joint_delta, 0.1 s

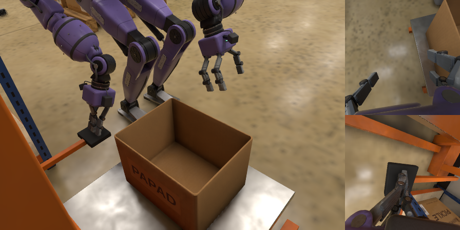R joints 0 24 -6 101 -11 -64 26, 180 -404 230, 0 -42 -91, 0 -91 42, 0. L joints 70 30 -63 103 11 -87 -100, 533 -49 397, 42 0 -91, 0 -100 0, 128. Torso joints 159. Camera 944 -707 873, -57 53 -62, 72 69 -7

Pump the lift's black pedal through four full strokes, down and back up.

R486506503532504481498500 L499500500498500502500500 T501
